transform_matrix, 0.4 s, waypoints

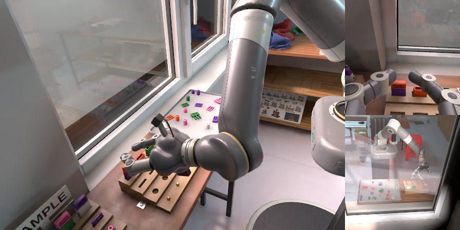R 588 355 143, 93 -4 -36, -5 -100 -2, 20, tips 0 -22 176, 30 125 157, 0 21 178, -30 125 157. Camera 271 692 552, 40 -72 -56, -90 -44 -8
matrix: 0.355 -0.052 0.933 0.588 -0.034 -0.999 -0.043 0.355 0.934 -0.016 -0.356 0.143; gripper: 0.020; thumb: 0.000 -0.022 0.176; index: 0.030 0.125 0.157; middle: 0.000 0.021 0.178; ring: -0.030 0.125 0.157

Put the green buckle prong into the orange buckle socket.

matrix: 0.673 -0.229 0.704 0.580 -0.246 -0.966 -0.079 0.244 0.698 -0.120 -0.706 0.159; ring: -0.030 0.126 0.156
